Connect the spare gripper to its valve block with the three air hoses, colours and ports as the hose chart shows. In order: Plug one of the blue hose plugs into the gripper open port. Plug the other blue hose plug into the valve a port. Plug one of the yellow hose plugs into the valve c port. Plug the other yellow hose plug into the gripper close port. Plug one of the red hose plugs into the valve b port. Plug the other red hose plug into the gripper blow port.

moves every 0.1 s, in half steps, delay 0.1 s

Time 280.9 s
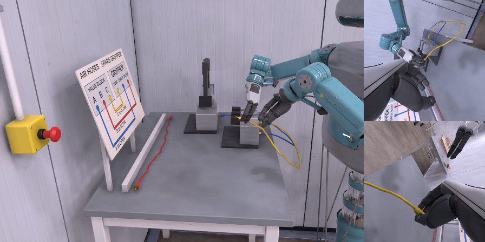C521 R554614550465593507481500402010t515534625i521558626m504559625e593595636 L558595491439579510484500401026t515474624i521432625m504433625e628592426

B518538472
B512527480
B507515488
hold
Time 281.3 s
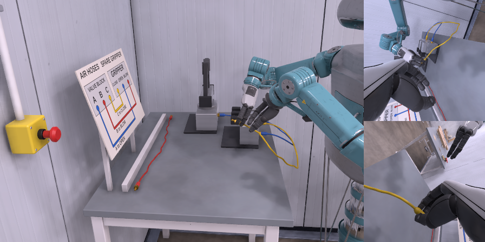C521 R550614544466593510473500404010t515534625i521558626m504559625e595595626 L549595484440579514477500403026t515474624i521432625m504433625e612592413

hold
hold
hold
hold
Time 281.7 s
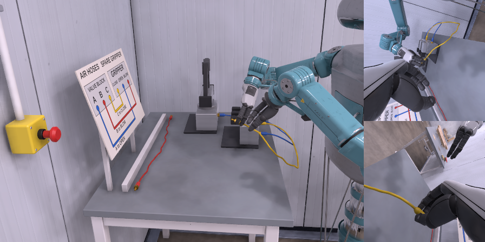C521 R550614545466593509473500404010t515534625i521558626m504559625e595595625 L549594485440579514477500403026t515474624i521432625m504433625e610592412

hold
hold
R507498509
R513494522500498500500
R525488544
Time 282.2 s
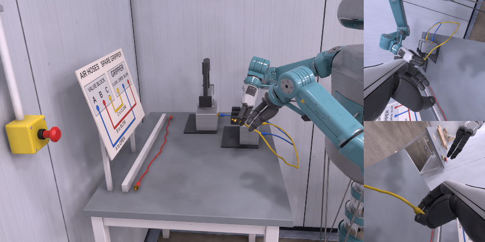C521 R550614545466593509473500404010t515534625i521558626m504559625e595595626 L549594485440579514477500403026t515474624i521432625m504433625e610592412

R536482563500496500500
R550478583500494500500
R558474596500494500500
R563474605502494500500
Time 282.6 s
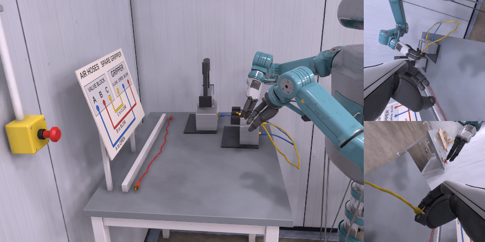C521 R557611557465593508476499403010t515534625i521558626m504559625e604592637 L549594485440579514477500403026t515474624i521432625m504433625e610592412

R565472607502494500500
R565472607500494500500
R563472607500494500500
R563472607500494498500
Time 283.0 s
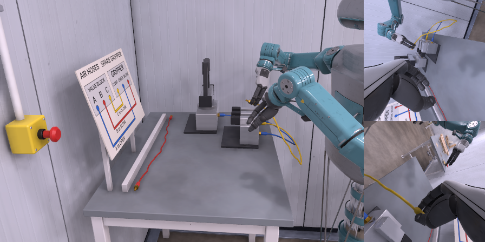C521 R570605579464593507480500402010t515534625i521558626m504559625e628581656 L549594485440579515476500403026t515474624i521432625m504433625e610592412

R561474605502494498500e667366516
R553482606502496500500e651390489
R541496608500500502500e628432478
R524518608499506504500
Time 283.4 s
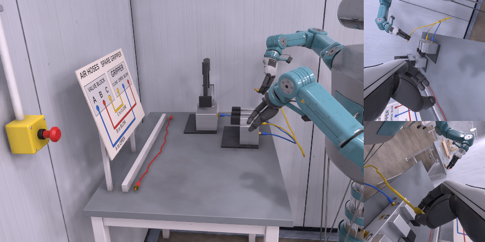C521 R583600600463593507484501401010t515534625i521558626m504559625e661556660 L549594485440579515476500403026t515474624i521432625m504433625e610592412

R511538606501510504500t500517494
R497554604501512504500
R489562603503514504500
R475566598
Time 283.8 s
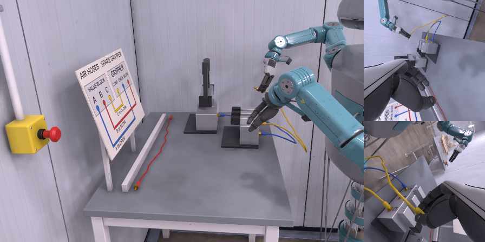C521 R586607622460591508478499402010t515534624i521558626m504559625e675552657 L549594485440579514477500403026t515474624i521432625m504433625e610592412

R462566590502504498500
R444560575499494494500
R430552560499486490500
R417532534500484488500
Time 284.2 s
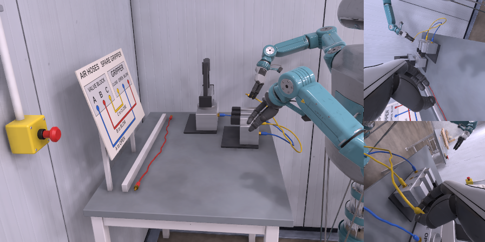C521 R578620641461592509476499403010t515534624i521558626m504559625e668558660 L549594485440579514477500403026t515474624i521432625m504433625e610592412

R410512509500486488500
R409488486499490490500
R411472470501494492500
R422468466501498492500
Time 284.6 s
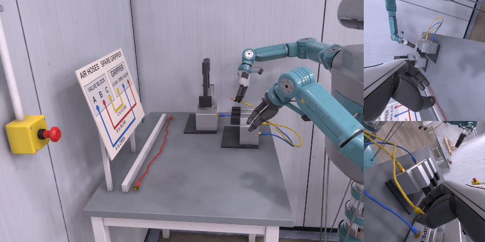C521 R561624644468595504486499401010t515534624i521558626m504559625e646570661 L549594485440579514477500403026t515474624i521432625m504433625e610592412

R435470469501500494500
R456478478
R474486487500500498500
R489492494
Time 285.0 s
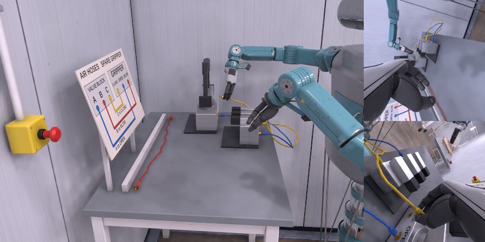C521 R547618638472596503487500401010t515534624i521558626m504559625e630575657 L549595485440579514477500403026t515474624i521432625m504433625e610592412

hold
hold
hold
R500516500499500496500
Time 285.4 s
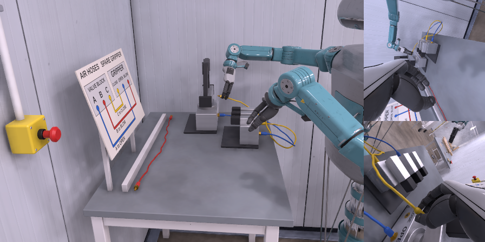C521 R546617637473596504487500401010t515534624i521558626m504559625e628576657 L549594485440579514477500403026t515474624i521432625m504433625e610592412

R502534498498500488500
R504560497497502477500
R505576495498502471500
R502578484497500473500
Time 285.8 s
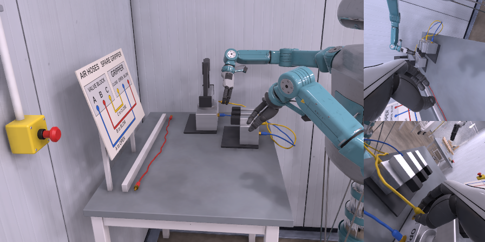C521 R547626636484599502487500401010t515534624i521558626m504559625e625578655 L549594485440579514477500403026t515474624i521432625m504433625e610592412

R497566473498500482500
R496552467499500490500
R494540467e489512491
R491532475e491506493
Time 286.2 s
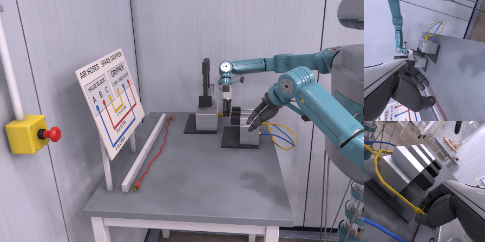C521 R547639631496600501487500401010t514534624i521558626m504559625e618584651 L549594485440579514477500403026t515474624i521432625m504433625e610592412

R488524486
R485516494
R484508500
R488502500
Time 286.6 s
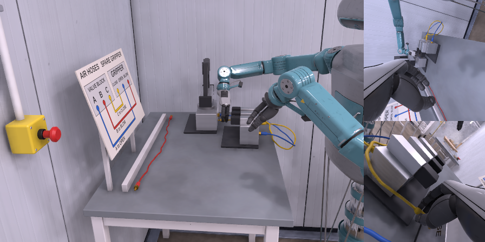C521 R544644628496600501487500401010t514534624i521558626m504559625e616585649 L549594485440579514477500403026t515474624i521432625m504433625e610592412

R490498501
hold
hold
hold
hold
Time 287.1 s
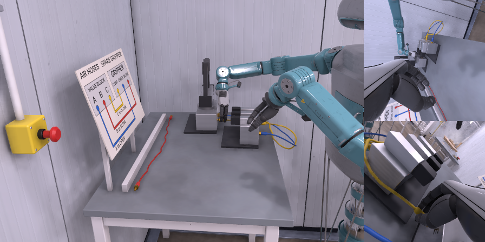C521 R543643629496600501487500401010t515534624i521558626m504559625e614586648 L549594485440579514477500403026t515474624i521432625m504433625e610592412

R496500501500500502500t501519493i499488496m500494497
R494500501500498502500
R492498501
R492498501500500502500
R492498501
R490500501
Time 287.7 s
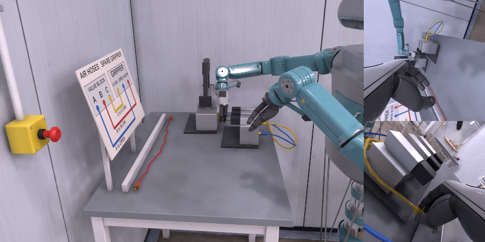C521 R542643629495600501488500401010t516535624i521559626m504559625e613586647 L549594485440579514477500403026t515474624i521432625m504433625e610592412

R490500501500500502500
R494500501
hold
hold
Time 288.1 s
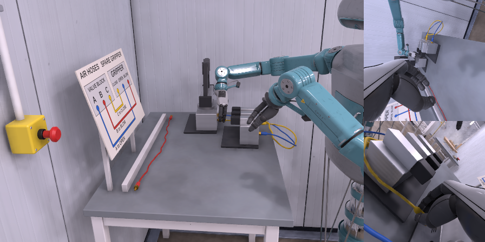C521 R542643629495600500488500401010t516535624i521559626m504559625e613586647 L549594485440579514477500403026t515474624i521432625m504433625e610592412

hold
Rt499510497i500493498m500497499
R498500500500500500500t499500500i500499500m500499500
R500500500t500499500i500501500m500501500
R506502499500500498500t500499500i500502500m500502500
R512504498t500499500i500502500m500503500
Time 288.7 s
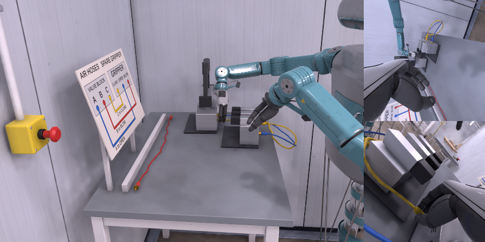C521 R542643629495600500488500401012t516533625i521560626m504560626e613586647 L549594485440579514477500403026t515474624i521432625m504433625e610592412

R519506496t500498500i500503500m500503500
R514504498t500498500m500502500
Rt501498499
hold
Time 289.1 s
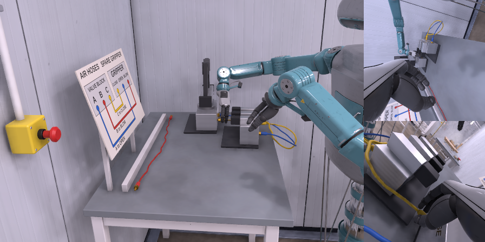C521 R545644628495600501488500401018t515530625i521563626m504563625e615586649 L549594485440579514477500403026t515474624i521432625m504433625e610592412

Rt500505500i500494499m500497500
Rt499505500i500492499m500495500
Rm500495500
Rt499498500i500494500m500494500
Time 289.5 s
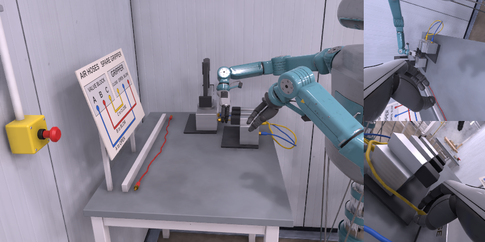C521 R545644628495600500488500401013t516532625i521559626m504561626e615586649 L549594485440579514477500403026t515474624i521432625m504433625e610592412

Rt500506498i500496499m500498499
Rt502521493i499489495m500494497
Rt504534485i499483491m501492495
Rt504536483i498478489m501488494
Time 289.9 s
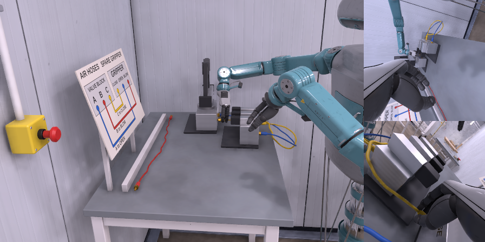C521 R545644628495600500488500401009t516533624i521555625m504558625e615586649 L549594485440579514477500403026t515474624i521432625m504433625e610592412

Ri497479489
Rt502531486i495482491m500489495
Rt502526489i497485493m500491496
R496498499500502502500t502529487i497482491m500489495
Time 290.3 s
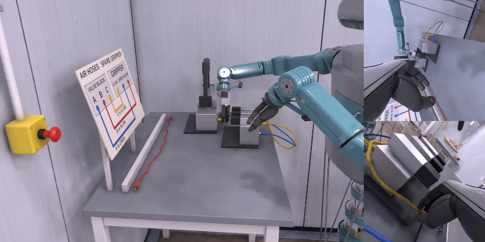C521 R545644628496600500488500401006t516535624i522554625m504558625e615586649 L549594485440579514477500403026t515474624i521432625m504433625e610592412

R494496501t503533485i498479490m501488495
R494496501t503535483m501487494
R496498501500500502500
Ri496478489
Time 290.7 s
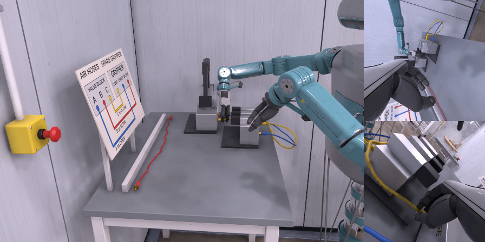C521 R545644628495600500487500401006t517536624i523554625m504559625e616586649 L549594485440579514477500403026t515474624i521432625m504433625e610592412

hold
hold
R490498501
R486498502499502504500
R482498502
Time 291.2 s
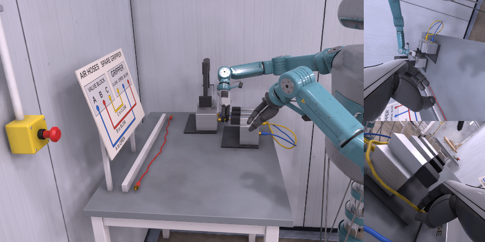C521 R545644628495600500487500401006t517536624i523554625m504559625e616586649 L549594485440579514477500403026t515474624i521432625m504433625e610592412

R479498503
R479496503501500504500
R477496503
R477496503501502506500
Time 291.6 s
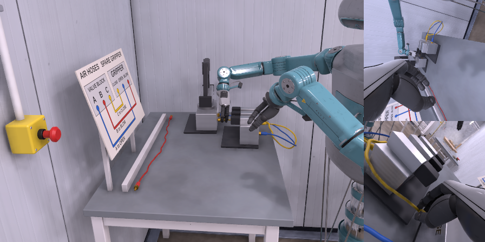C521 R544644629494600500487500401006t518536624i523555625m504559625e615586648 L550594485440579514477500403026t515474624i521432625m504433625e610592412

hold
hold
hold
hold
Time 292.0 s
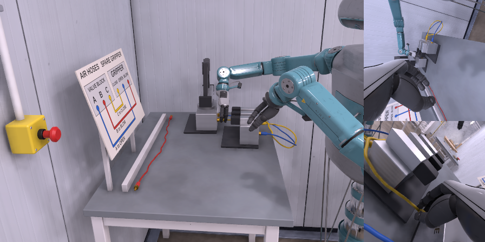C521 R543644629493600501487500401006t518536624i523555625m504559626e615586648 L550594485440579514477500403026t515474624i521432625m504433625e610592412

R490496501500500500500
R494498501499500496500
R502498500499500496500
R508500497
R508500497
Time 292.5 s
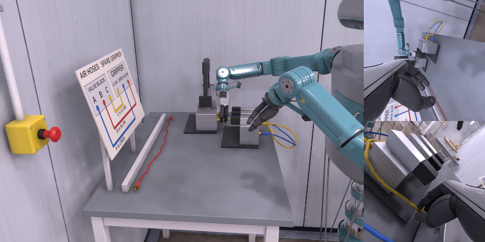C521 R543644629495600500488500401005t517536624i523554625m504559625e614586648 L549594485440579514477500403026t515474624i521432625m504433625e610592412

Rt502531486i497480490m501487494
R504500499t502523491i497487494m501492496
R502500500t500507497i499500498m500500498
R498500500t500495500i501509500m500505500
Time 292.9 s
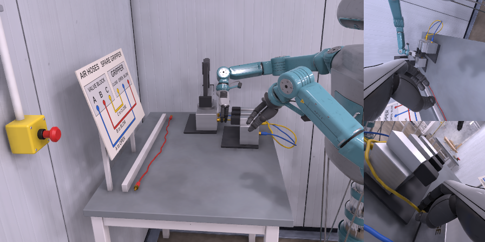C521 R544644629495600500487500401006t515536624i520554625m504558625e615586648 L549595485440579514477500403026t515474624i521432625m504433625e610592412

Rt500493500i501510500m500506500
Rt500492501i500509501
Ri500504501
Rt500498500
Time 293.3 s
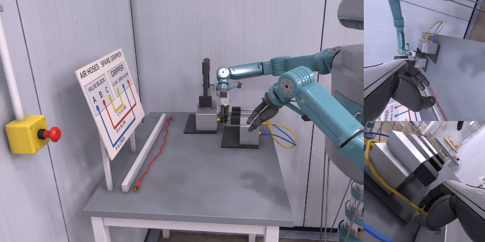C521 R544644628495600500488500401019t515530624i521564625m504564625e615586648 L549594485440579514477500403026t515474624i521432625m504433625e610592412

Rt500501500i500499500m500499500
hold
hold
R500492500t500497500i500503500m500503500 L499504496502496500500
R500480500t500497500 L495508489504490499500
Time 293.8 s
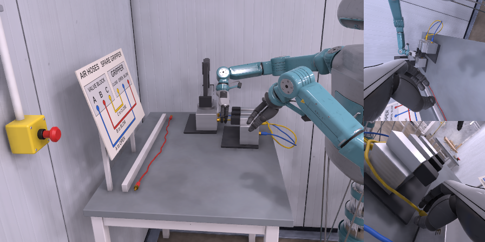C521 R544644629495600500487500401020t515529624i521565626m504564625e615586648 L549595485440579514477500403026t515474624i521432625m504433625e610592412

R502458500 L490514481510482499500
R502440498 L487520472514476500500
R502422498 L483528461518466498500
R504412499500500500500e507466509 L480532453522460499500
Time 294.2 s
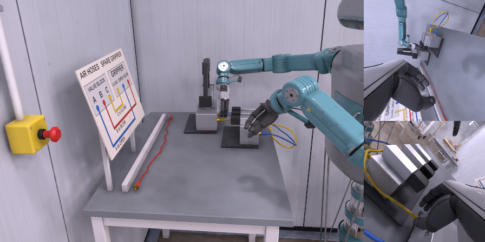C521 R544634628495600500488500401026t515526624i521568626m504567625e615584649 L547598480439578512491508401026t515474624i521432625m504433625e615595409

R516410500499502504500e526462519 L478536451524458499500
R533414498501506510500 L478536451524456499500
R549420496501510520500 L478536453523456497500
R558426489500514530500 L478534453523456497500m500499500
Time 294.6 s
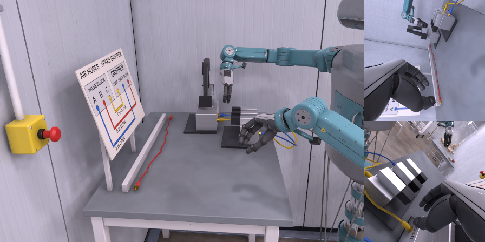C521 R548616628490599501485500401026t515526624i521568626m504567625e621576653 L542605470437578506522525406026t515474624i521432625m504433625e626599404

R553434477501518536500 L478534451522456499500
R539440465503520543500 L478536451524456499500
R517444450502522545500 L476536451524456499500
R497448443500522544500 L476536451522456499500
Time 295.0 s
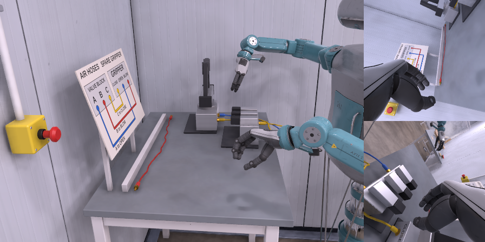C521 R557602623463593507472496404026t515526624i521568626m504567625e643569661 L537612460438578500549539422026t515474624i521432625m504432625e634602402

R489456444501518540500 L476536451523456497500
R490462452502516534500 L476536453523456497500
R492472467501510526500 L476536453522454499500
R495482479500506516500 L476536451522454499500
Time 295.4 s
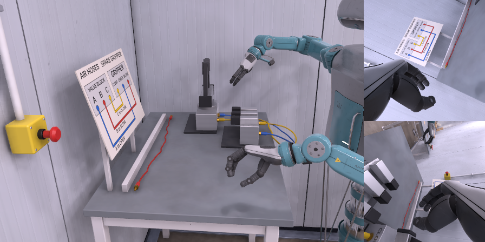C521 R554593613441580515461489408026t515526624i521568626m504567625e652566662 L533620449440580494570549449026t515474624i521432625m504432625e639611406

R497494492499502508500 L476536451525456497500
L476536451525456497500
R500500500 L476534453522454499500
L476534453522454499500
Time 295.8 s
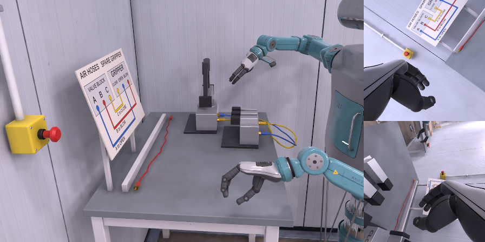C521 R554591611437577515461486409026t515526624i521568626m504567625e653565662 L528627439444582490582554482026t515474624i521432625m504432625e640623416

L476536453523456497500
L476536453523458497500
L479530459519462496500
L482524467516468498500
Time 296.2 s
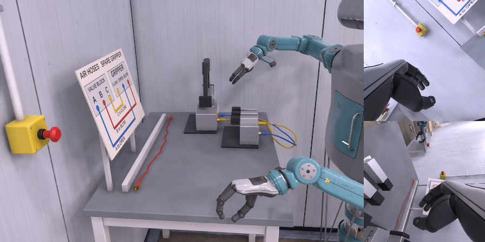C521 R554591611438577515461486409026t515526624i521568626m504567625e653565662 L523635428449585488584552517026t515474624i521432625m504432625e636631428

L487516478510478499500
L492510487506486499500
L497504494
L498502498
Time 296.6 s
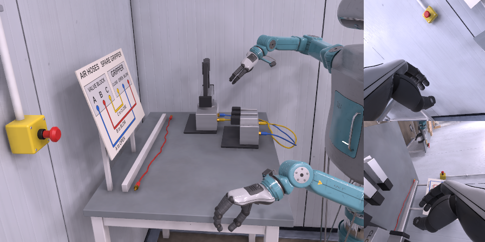C521 R554591611438577515461486409026t515526624i521568626m504567625e653565662 L521638424452587487580550533026t515474624i521432625m504432625e632633435

hold
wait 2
B501500497
B505503487
B511508472
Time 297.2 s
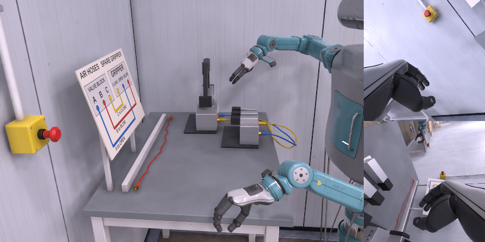C521 R554591611438577515461486409026t515526624i521568626m504567625e653565662 L521638424452587487581550532026t515474624i521432625m504432625e632633435

B517512457
B522515445
B526517436
B528518431
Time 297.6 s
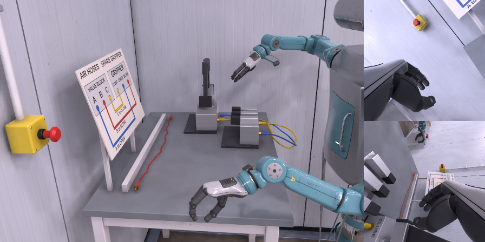C521 R558591620440577523450486414026t515526624i521568626m504567625e662565658 L503638438451587493584550523026t515474624i521432625m504432625e615633436

B529518428
B528518428
B527518432
B524516440
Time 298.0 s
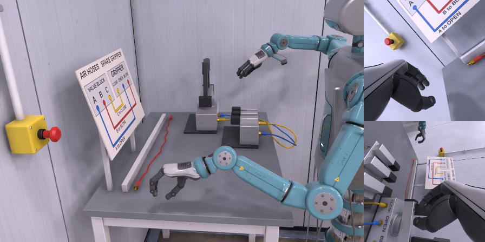C521 R568591634446577535433486427026t515526624i521568626m504567625e679565649 L475638469450587503587550504026t515474624i521432625m504432625e584633442

B520513450
B515510462
B509506475
B504503490
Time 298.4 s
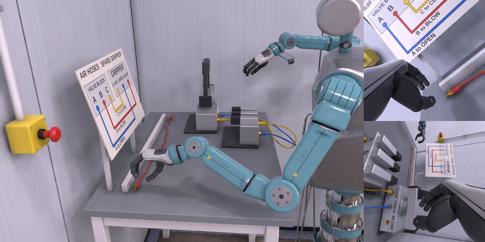C521 R577591643452577543422486439026t515526624i521568626m504567625e689565640 L459638494452587511586549490026t515474624i521432625m504432625e563633451

hold
hold
hold
hold
